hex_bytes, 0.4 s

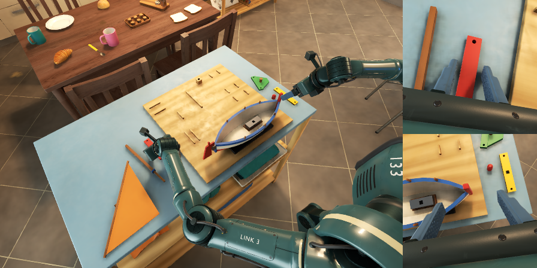R 325 643 638, -31 85 43, 80 -1 60, 86. L -224 803 497, -42 77 48, 74 -1 67, 41. Base. Camera 820, -3 82 57, 100 4 0

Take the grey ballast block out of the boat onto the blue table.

7BB39E85C80882F80936F80390A4767DF877837BF5800800800
